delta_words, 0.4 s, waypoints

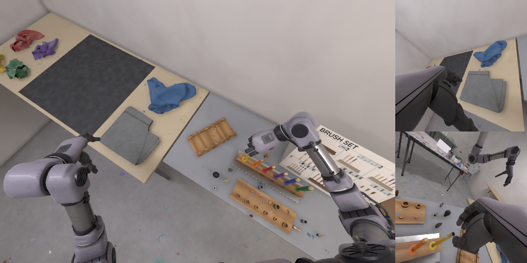R 252 691 190, -9 100 4, -92 -7 -38, 24, tips 15 27 124, 22 66 125, 5 66 125, -11 40 66, -27 38 60. L -368 563 142, 0 100 0, 23 0 -97, 96, tips 15 12 123, 26 -105 124, 5 -106 125, -16 -106 122, -40 -102 103. Base. Head -14 68. Camera 1685, 0 93 38, 100 0 0

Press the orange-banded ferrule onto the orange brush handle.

R left 5 up 35 away 10 tipnear 1 cw 18 open 1t500498500i500500500m500501500r500500500l500500499 L down 1 away 1 B500500500
